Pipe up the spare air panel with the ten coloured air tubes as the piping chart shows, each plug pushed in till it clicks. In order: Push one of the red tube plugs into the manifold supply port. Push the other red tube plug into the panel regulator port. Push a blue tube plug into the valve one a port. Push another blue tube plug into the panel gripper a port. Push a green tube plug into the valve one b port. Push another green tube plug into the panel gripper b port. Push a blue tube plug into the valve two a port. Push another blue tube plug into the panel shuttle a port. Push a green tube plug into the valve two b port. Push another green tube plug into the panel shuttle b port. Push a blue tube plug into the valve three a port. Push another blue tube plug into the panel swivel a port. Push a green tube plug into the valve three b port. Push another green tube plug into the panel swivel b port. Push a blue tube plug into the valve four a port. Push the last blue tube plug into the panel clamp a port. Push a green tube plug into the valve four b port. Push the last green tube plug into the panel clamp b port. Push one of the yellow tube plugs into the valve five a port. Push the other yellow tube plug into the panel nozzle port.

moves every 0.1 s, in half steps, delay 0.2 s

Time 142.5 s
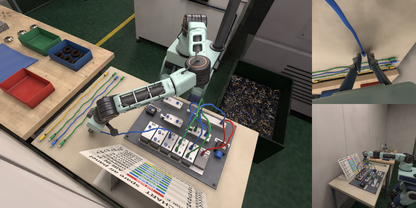C555 R430693347456588519460500408012e541617369

hold
hold
hold
hold
R498480501499500498500
R499460503498500497500
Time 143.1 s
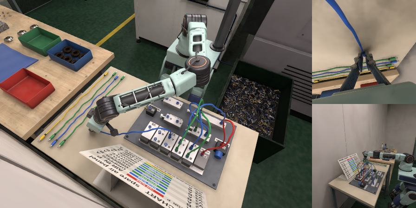C555 R430693347456588519460500408011e541617369

R504442507495500489500
R510438508493502483500
R510448508492502481500e476452514
R511462505494500484500e481468511
R507480503497500492500
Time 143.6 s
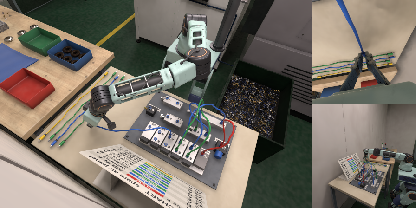C555 R432680348464592515460499409011e538605372

hold
hold
R500500500500500500500
hold
R504500502499500498500
R521494510496500491500
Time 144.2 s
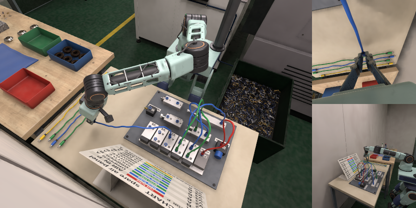C555 R433676349469594513460500409011e536602373

R545486520493500483500
R565478529489500476500
R578474534486500468500e516438520
R582474536487500466500
R581476537487500466500
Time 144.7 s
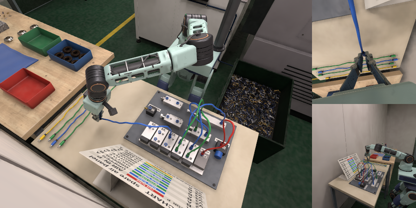C555 R444673353482598506460499408011e540591376

R581480537488500465500
R581482537488500465500e496452529
R582484539487502466500e495458528
R583488541485500464500e493460529
R585490540487500466500e492462527
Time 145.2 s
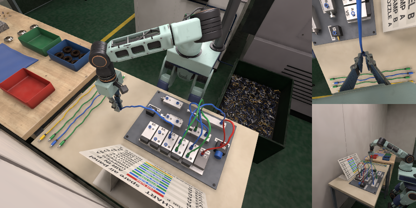C555 R468667364516598492459499409011e542576384

R590492541487500466500e495464528
R597492543487500466500e497466528
R598494545488500467500e499468527
R597498543489500469500e499468527
R596502542491500472500e492458542
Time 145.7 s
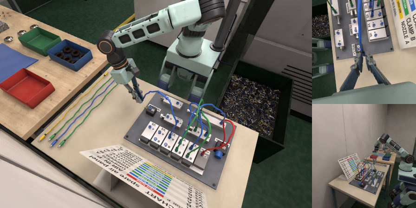C555 R491665374541589480458498409011e542565392

R595504540492498474500e490458546
R591504538492498477500e486460548
R591512523492500481500e495472535
R583520509495500486500e507488514
R569530495e516502494
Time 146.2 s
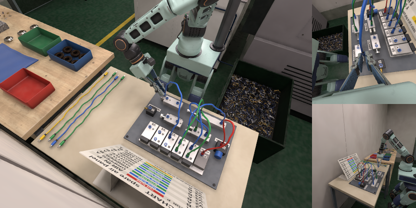C555 R519666385561573471458499409011e540555403

R552536487e514510486
R528534488e501510487
R512526492e488508493
R502514499e489504498
R500504500e496502501
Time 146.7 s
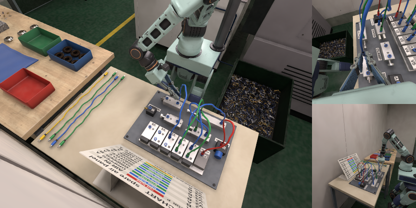C555 R531674383564571471458500409011e541557401

hold
hold
hold
hold
R497508502498498501500e481492515
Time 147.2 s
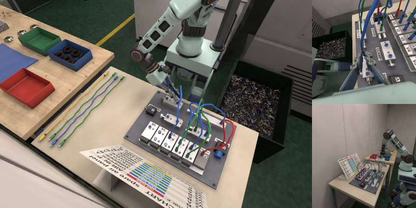C555 R531675383564571471458500409011e541557401

R494516502498498504500e464484529
R494518502498500504500e463486527
R498516501e472492519
R500510500e485496510
hold
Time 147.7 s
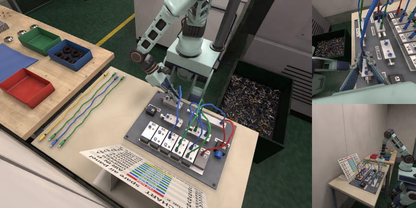C555 R530678383563572470459498409011e534554406

hold
hold
R500514500e484500506
R500522500e470500513
R500524500e466502513
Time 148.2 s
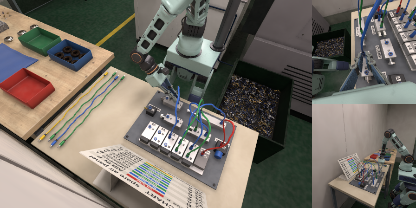C555 R530679383563572470459498409011e531554407

R500528500e469502511
R500522500e481502508
R500520500
R500512500
R500504500
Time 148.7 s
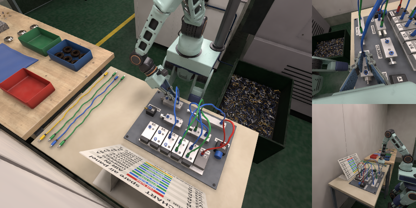C555 R530681383564570469459498409011e524554410

R500502500
hold
hold
R500504500501500502514
R498504501501500502511
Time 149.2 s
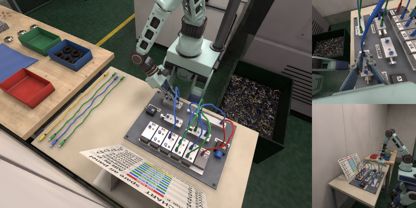C555 R530681383563572470459498409011e526553412

hold
R500500500
hold
hold
R481478508
